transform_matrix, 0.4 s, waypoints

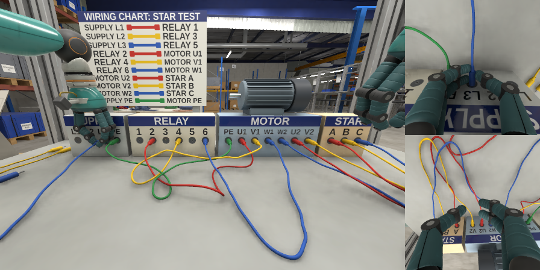R 441 -311 148, 23 0 -97, 1 100 0, 22, tips 0 -20 146, 12 19 147, -12 19 147. L 600 302 61, 9 -1 -100, 4 100 0, 5, tips 0 12 144, 12 -10 146, -12 -12 146. Base. Head 0 15. Camera 199 0 183, 97 0 -26, 0 -100 0
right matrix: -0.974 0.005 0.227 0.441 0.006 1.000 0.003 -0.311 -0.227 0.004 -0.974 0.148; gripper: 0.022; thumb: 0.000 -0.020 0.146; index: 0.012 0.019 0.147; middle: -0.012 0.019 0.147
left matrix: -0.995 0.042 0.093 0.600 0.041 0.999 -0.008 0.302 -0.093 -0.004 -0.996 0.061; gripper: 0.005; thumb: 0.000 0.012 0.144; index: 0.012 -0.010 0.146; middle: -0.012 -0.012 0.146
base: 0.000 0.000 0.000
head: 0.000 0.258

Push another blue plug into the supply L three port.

right thumb: 0.000 -0.021 0.145
left matrix: -0.994 0.041 0.097 0.600 0.040 0.999 -0.009 0.302 -0.097 -0.005 -0.995 0.061; gripper: 0.013; thumb: 0.000 0.016 0.145; index: 0.012 -0.014 0.146; middle: -0.012 -0.016 0.146
